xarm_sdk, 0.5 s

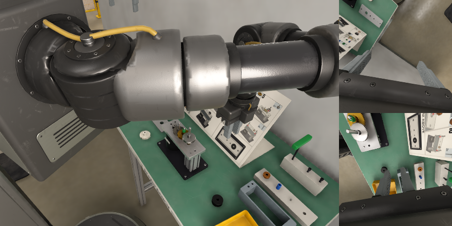R 402 -368 1041, 0 0 -100, 91 -41 0, 24. L 583 188 1257, 0 0 -100, 0 100 0, 110. Base. Camera -92 -473 1554, 61 41 -68, 55 -83 0
right.set_servo_cartesian([402.3, -367.8, 1041.0, 180.0, 0.1, 65.8])
right.set_gripper_position(185)
left.set_servo_cartesian([582.5, 187.7, 1256.6, 180.0, 0.0, -180.0])
left.set_gripper_position(850)
base.move(0.0, 0.0, 0.0)

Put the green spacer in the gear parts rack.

right.set_servo_cartesian([392.6, -245.9, 1042.0, 180.1, -0.1, 65.8])
left.set_servo_cartesian([582.4, 188.1, 1256.4, 180.0, 0.0, -180.0])
